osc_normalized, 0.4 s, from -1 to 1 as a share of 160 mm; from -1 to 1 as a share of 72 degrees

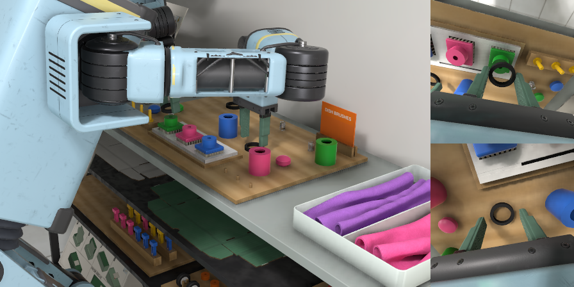R 498 -97 44, 0 0 -100, 0 100 0, 61. L 380 92 93, 14 0 -99, 0 100 0, 46. Base. Camera -384 -1217 612, 52 76 -38, 82 -57 0

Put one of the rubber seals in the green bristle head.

[0.000, 0.000, 0.000, 0.000, 0.000, 0.000, -0.11, -0.034, -0.023, -0.053, 0.000, 0.000, 0.000, 0.26, 0.000, 0.000, 0.000]
